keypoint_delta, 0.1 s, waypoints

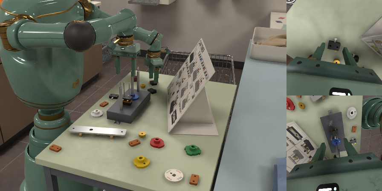R -69 473 1177, 0 100 0, -94 0 35, 58. L 56 630 1481, 0 100 0, 35 0 -94, 57. Base. Camera 662, 0 44 90, 100 0 0

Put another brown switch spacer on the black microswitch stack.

R484496469501499500501500500 L500500500 B500500500
